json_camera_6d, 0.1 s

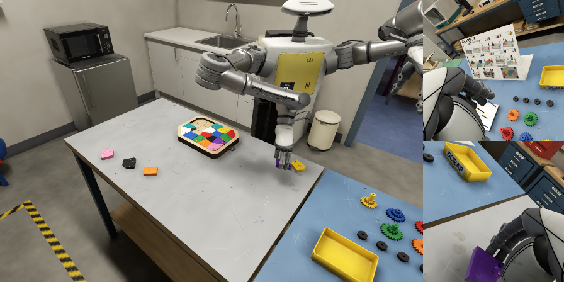R 289 83 946, 1 82 57, -26 55 -79, 41, tips 14 23 134, 25 79 136, 7 79 135, -11 44 62. L 577 -123 693, 0 81 58, -9 -58 81, 104, tips 9 10 133, 25 -112 135, 7 -113 135, -11 -113 131. Base. Camera 1543, 0 -81 -58
{"right": {"position": [0.289, 0.083, 0.946], "rotation": [0.965, 0.140, -0.223, -0.263, 0.554, -0.790], "gripper": 0.041, "thumb": [0.014, 0.023, 0.134], "index": [0.025, 0.079, 0.136], "middle": [0.007, 0.079, 0.135], "ring": [-0.011, 0.044, 0.062]}, "left": {"position": [0.577, -0.123, 0.693], "rotation": [-0.996, 0.051, -0.070, -0.086, -0.581, 0.809], "gripper": 0.104, "thumb": [0.009, 0.010, 0.133], "index": [0.025, -0.112, 0.135], "middle": [0.007, -0.113, 0.135], "ring": [-0.011, -0.113, 0.131]}, "base": [0.000, 0.000, 0.000]}

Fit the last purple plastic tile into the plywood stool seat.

{"right": {"position": [0.258, 0.058, 0.968], "rotation": [0.785, 0.348, -0.512, -0.619, 0.466, -0.632], "gripper": 0.026, "thumb": [0.014, 0.037, 0.131], "index": [0.025, 0.072, 0.134], "middle": [0.007, 0.073, 0.133], "ring": [-0.011, 0.045, 0.061]}, "left": {"position": [0.577, -0.122, 0.693], "rotation": [-0.996, 0.051, -0.070, -0.086, -0.581, 0.809], "gripper": 0.104, "thumb": [0.009, 0.010, 0.133], "index": [0.025, -0.112, 0.135], "middle": [0.007, -0.113, 0.135], "ring": [-0.011, -0.113, 0.131]}, "base": [0.000, 0.000, 0.000]}
